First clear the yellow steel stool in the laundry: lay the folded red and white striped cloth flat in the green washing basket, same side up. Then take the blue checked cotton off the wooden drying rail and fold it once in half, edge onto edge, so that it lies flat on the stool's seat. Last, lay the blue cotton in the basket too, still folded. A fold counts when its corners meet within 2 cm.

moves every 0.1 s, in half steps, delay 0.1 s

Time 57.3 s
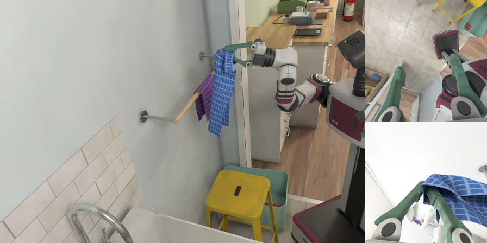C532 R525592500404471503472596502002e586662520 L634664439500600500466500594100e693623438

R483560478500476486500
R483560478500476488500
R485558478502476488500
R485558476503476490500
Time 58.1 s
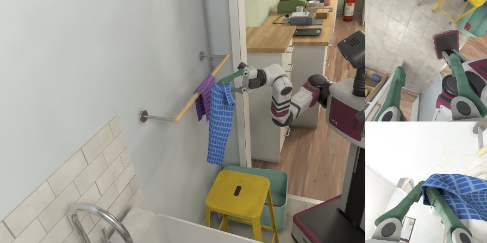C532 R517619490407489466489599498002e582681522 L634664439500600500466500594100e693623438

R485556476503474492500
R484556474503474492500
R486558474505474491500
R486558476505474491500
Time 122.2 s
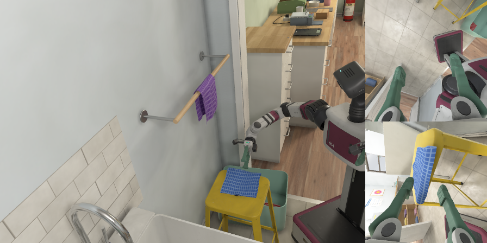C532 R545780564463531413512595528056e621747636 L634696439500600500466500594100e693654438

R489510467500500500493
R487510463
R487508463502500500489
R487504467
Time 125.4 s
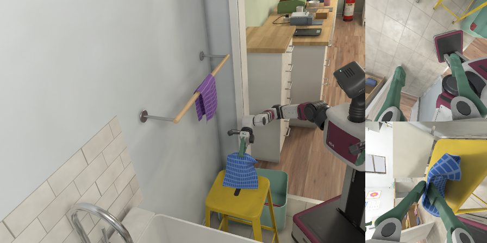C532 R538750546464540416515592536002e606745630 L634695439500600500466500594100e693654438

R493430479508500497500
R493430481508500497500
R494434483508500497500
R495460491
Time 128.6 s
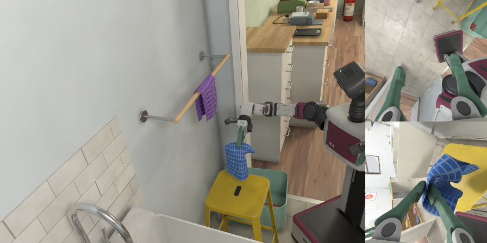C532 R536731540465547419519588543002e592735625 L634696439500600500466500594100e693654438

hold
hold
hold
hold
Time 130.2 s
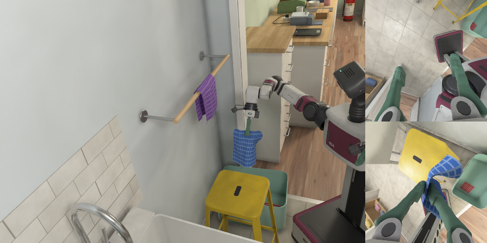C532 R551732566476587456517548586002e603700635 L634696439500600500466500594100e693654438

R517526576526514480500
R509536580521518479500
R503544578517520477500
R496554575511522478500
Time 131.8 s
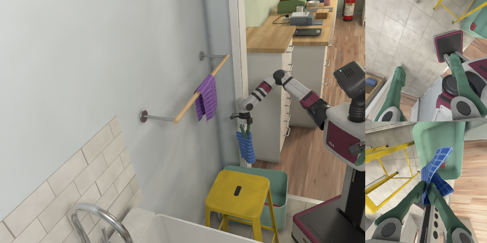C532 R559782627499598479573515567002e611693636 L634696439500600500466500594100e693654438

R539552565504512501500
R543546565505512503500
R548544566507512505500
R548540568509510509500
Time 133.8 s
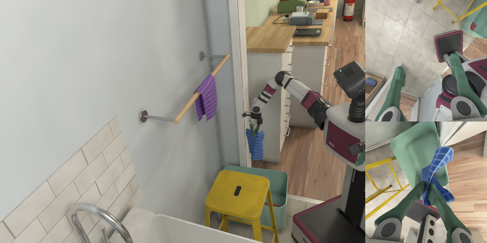C532 R575799652488598487580517557002e615696639 L634695439500600500466500594100e693654438

hold
hold
hold
hold
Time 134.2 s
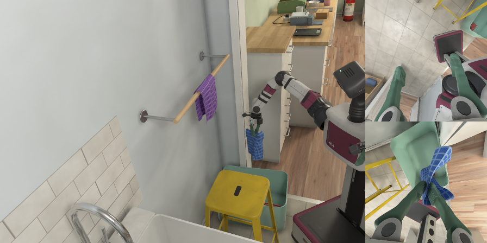C532 R575799652488598487580517557002e615696639 L634695439500600500466500594100e693654438

hold
hold
hold
hold
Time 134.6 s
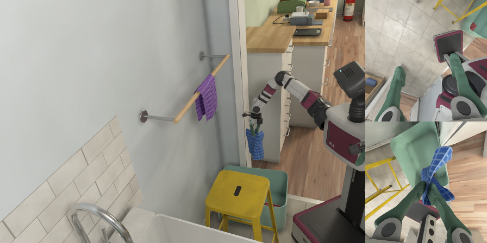C532 R575799652488598487580517557002e615696639 L634695439500600500466500594100e693654438

hold
hold
hold
hold
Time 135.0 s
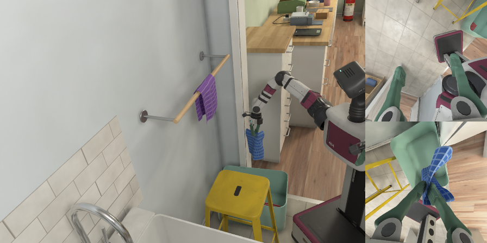C532 R575799652488598487580517557002e615696639 L634695439500600500466500594100e693654438

hold
hold
hold
hold
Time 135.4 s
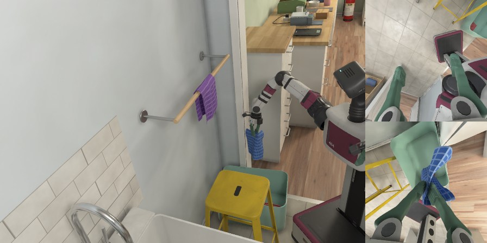C532 R575799652488598487580517557002e615696639 L634695439500600500466500594100e693654438

hold
hold
hold
hold
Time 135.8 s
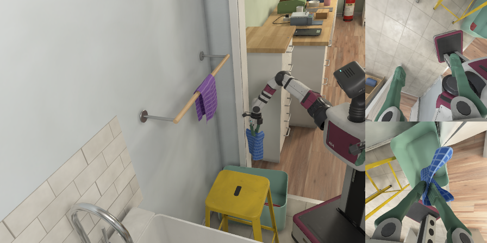C532 R575799652488598487580517557002e615696639 L634695439500600500466500594100e693654438

hold
hold
hold
hold
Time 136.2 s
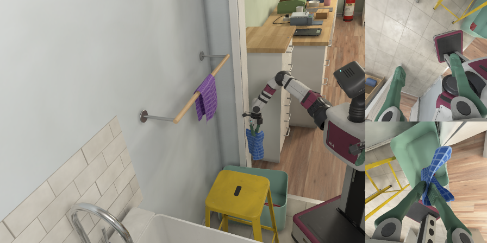C532 R575799652488598487580517557002e615696639 L634695439500600500466500594100e693654438

hold
hold
hold
hold
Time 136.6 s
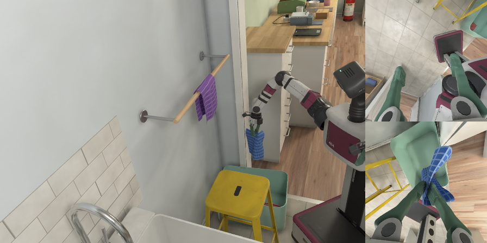C532 R575799652488598487580517557002e615696639 L634695439500600500466500594100e693654438

hold
hold
hold
hold
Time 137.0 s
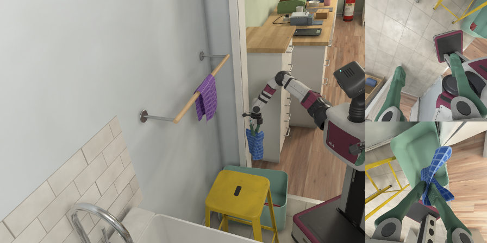C532 R575799652488598487580517557002e615696639 L634695439500600500466500594100e693654438

hold
hold
hold
hold
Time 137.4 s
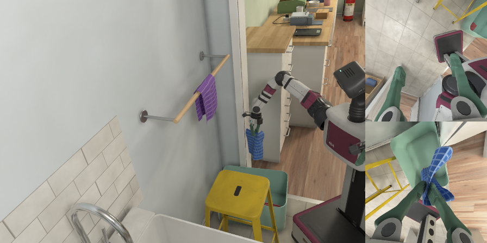C532 R575799652488598487580517557002e615696639 L634695439500600500466500594100e693654438

hold
hold
hold
hold
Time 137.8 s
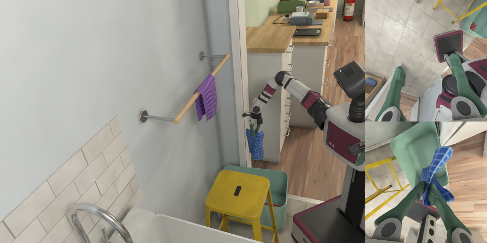C532 R575799652488598487580517557002e615696639 L634695439500600500466500594100e693654438

hold
hold
hold
hold
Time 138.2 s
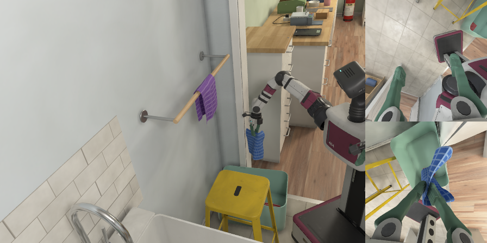C532 R575799652488598487580517557002e615696639 L634695439500600500466500594100e693654438

hold
hold
hold
hold
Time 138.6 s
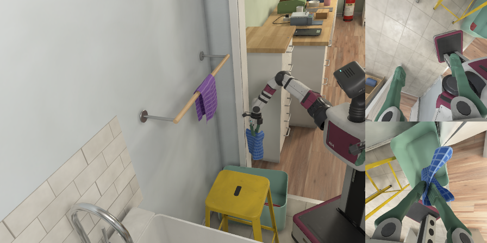C532 R575799652488598487580517557002e615696639 L634695439500600500466500594100e693654438

hold
hold
hold
hold
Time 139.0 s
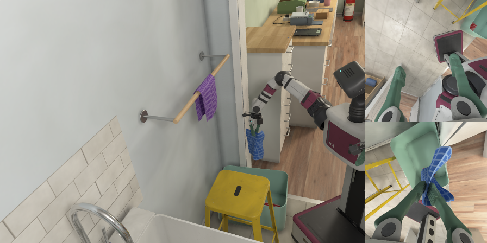C532 R575799652488598487580517557002e615696639 L634695439500600500466500594100e693654438

hold
hold
hold
hold
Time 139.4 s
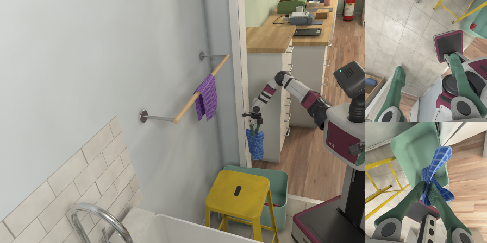C532 R575799652488598487580517557002e615696639 L634695439500600500466500594100e693654438

hold
hold
hold
hold
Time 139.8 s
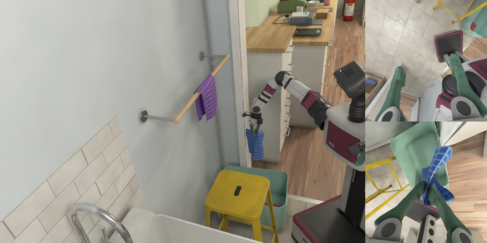C532 R575799652488598487580517557002e615696639 L634695439500600500466500594100e693654438

hold
hold
hold
hold
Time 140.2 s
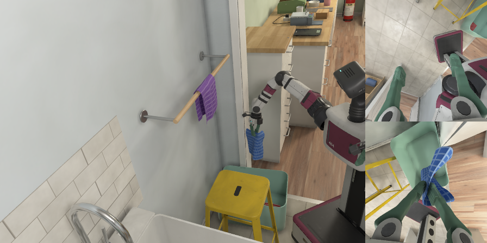C532 R575799652488598487580517557002e615696639 L634695439500600500466500594100e693654438

hold
hold
hold
hold
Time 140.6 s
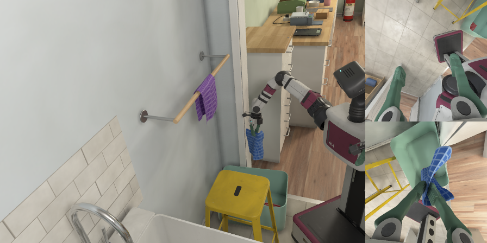C532 R575799652488598487580517557002e615696639 L634695439500600500466500594100e693654438

hold
hold
hold
hold
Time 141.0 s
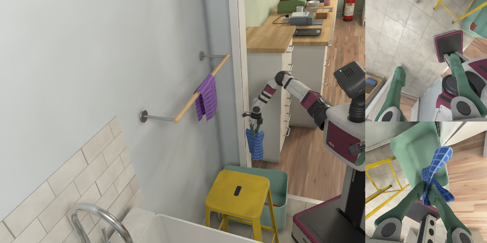C532 R575799652488598487580517557002e615696639 L634695439500600500466500594100e693654438

hold
hold
hold
hold
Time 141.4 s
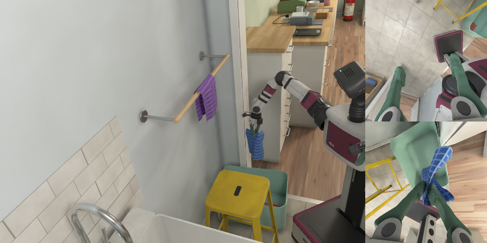C532 R575799652488598487580517557002e615696639 L634695439500600500466500594100e693654438

hold
hold
hold
R500502500e500502500 L500502500
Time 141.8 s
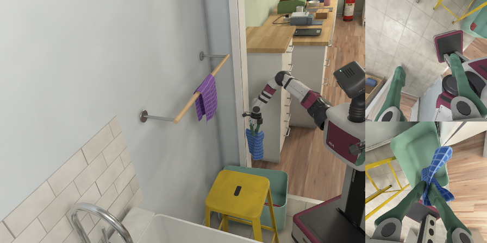C532 R575799652488598487580517557002e615696639 L634695439500600500466500594100e693654438

R500508500e500508500 L500508500e500508500
R500514500e500516500 L500516500e500516500
R500522500e498522500 L500522500e500524500
R500528500e498530498 L500528500e500530500
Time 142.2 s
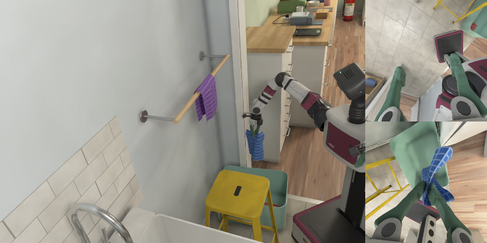C532 R575802652488598487580517557002e615698639 L634698439500600500466500594100e693656438

R500534500e500536500 L500534500e500536500
R498540500e509546505 L500540500e500540498
R498548500e520556511 L500546500e501542496
R500550500e520560511 L500548500e501544496
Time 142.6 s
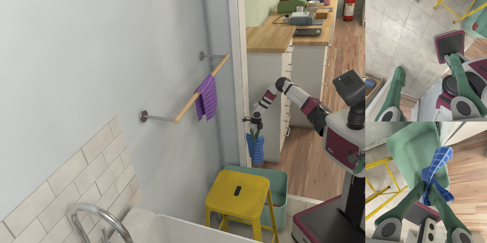C532 R575810652488598487580517557002e616706639 L634707439500600500466500594100e693664438

R500546500e511550507 L500544500e501542496
R500540500e500540500 L500540500e500540500
R500540500e500542500 L500540500e500542500
R500540500e502542502 L500540500e500542500
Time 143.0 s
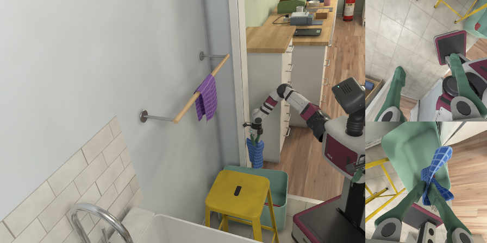C532 R575821652488598487580517557002e619720641 L634718439500600500466500594100e693675437

R500538500e498536498 L500538500e500540500
R500538500e498538498 L500538500e500540500
R500540500e502544502 L500542498e500540498
R500540500e502540502 L500540500e500540500
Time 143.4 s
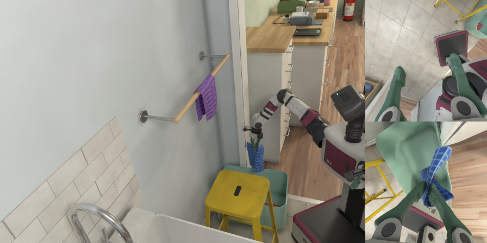C532 R575829652488598487580517557002e619727641 L634726439500600500466500594100e693682437

R500538500e496536499 L502536500e500540502
R500540500e500540500 L502538500e500540500
R500540500e500542500 L500540500e500540500
R500538500e496536499 L500540500e500540500
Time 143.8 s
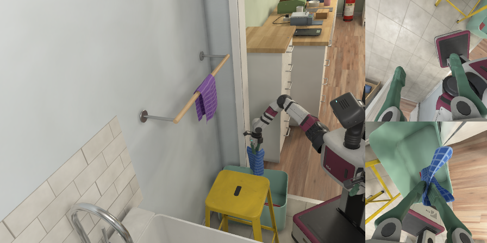C532 R575839652488598487580517557002e619738641 L634736439500600500466500594100e693693437

R500536500e495534497 L500538500e500540502
R500536500e498536498 L500538500e500538502
R500538500e500538500 L500538500e500538500
R500542500e506546503 L500540500e500540498
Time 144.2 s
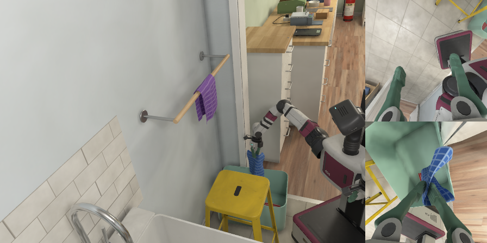C532 R575847652488598487580517557002e618744641 L634743439500600500466500594100e693700437

R500542500e505544503 L500540500e500540500
R500538500e498538498 L500538500e500540500
R500536500e495534497 L500538500e500538502
R500538500e502540502 L500540500e500540500
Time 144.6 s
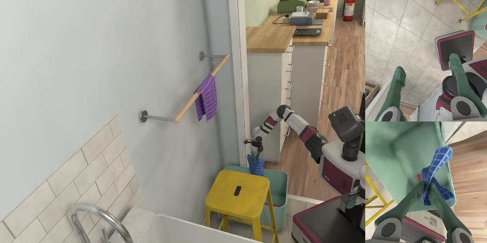C532 R575856652488598487580517557002e619753641 L634752439500600500466500594100e693709437

R500540500e502542502 L500540500e500540500
R500540498e500542500 L500540500e500540500
R500538500e496536499 L500538498e500540500
R500538500e496536499 L500538498e500540500
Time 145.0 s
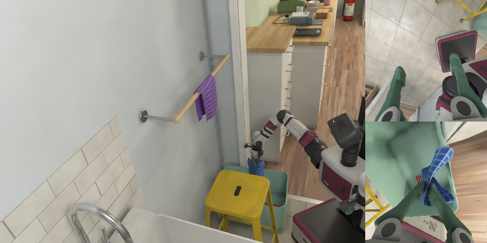C532 R575865652488598487580517557002e619762641 L634761439500600500466500594100e693717437

R500538500e498538498 L500538500e500540502
R500540500e502542502 L500540502e500540500
R500538500e500540500 L500540500e500540500
R500538500e500540500 L500538500e500540500
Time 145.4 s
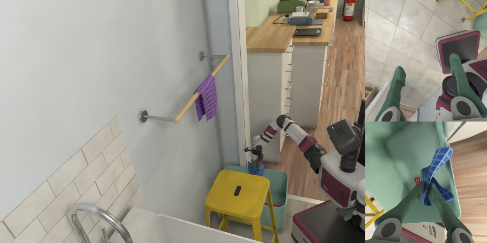C532 R575874652488598487580517557002e619771641 L634770439500600500466500594100e693726437

R500538500e500540500 L500538500e500538500
R500538500e500540500 L500538500e500540500
R500538500e498538498 L500538500e500538500
R500538500e498538498 L500538500e500540500
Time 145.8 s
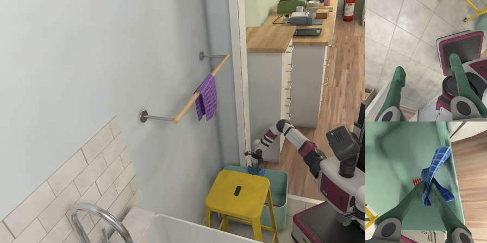C532 R575883652488598487580517557002e619782641 L634780439500600500466500594100e693737437

R500536500e494534497 L500536500e500538502
R500530500e482524490 L500530500e499536504
R500524500e476514485 L500524500e499532506
R500516500e484512490 L502518500e500522502
